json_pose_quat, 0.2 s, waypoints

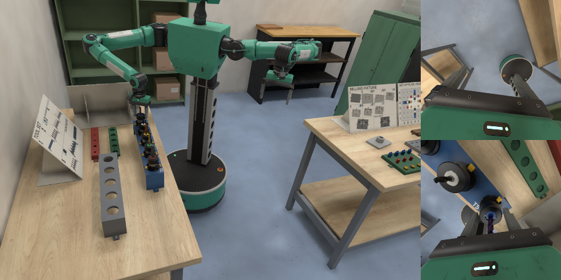R 468 -156 154, -1 0 -100, 15 -99 -1, 57. L 437 548 424, 0 0 -100, 0 -100 0, 110. Base. Camera 1658 649 960, -79 -25 -56, -36 93 9
{"right": {"position": [0.468, -0.156, 0.154], "rotation": [0.003, -0.997, -0.077, 0.003], "gripper": 0.057}, "left": {"position": [0.437, 0.548, 0.424], "rotation": [0.001, 1.000, 0.000, -0.001], "gripper": 0.110}, "base": [0.000, 0.000, 0.000]}

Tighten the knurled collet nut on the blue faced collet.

{"right": {"position": [0.468, -0.155, 0.155], "rotation": [0.003, -0.950, -0.312, 0.001]}, "left": {"rotation": [0.000, 1.000, 0.000, 0.000]}}
